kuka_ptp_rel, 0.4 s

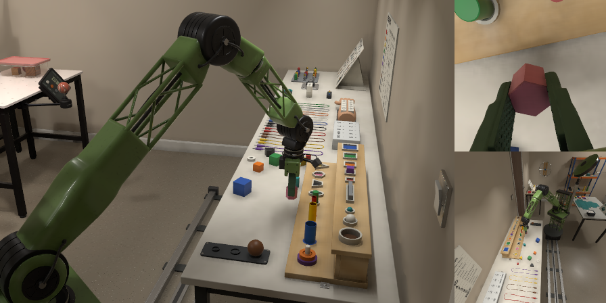R joints -1 45 93 0 42 51, 923 15 69, 0 0 -100, -76 -65 0, 31. Torso joints 550. Base. Camera -154 -983 826, 58 72 -38, 78 -63 0

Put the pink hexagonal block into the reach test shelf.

PTP_REL {A1 0.48, A2 -0.36, A3 -1.05, A4 0.09, A5 1.45, A6 1.41}
GRIP(21.8)
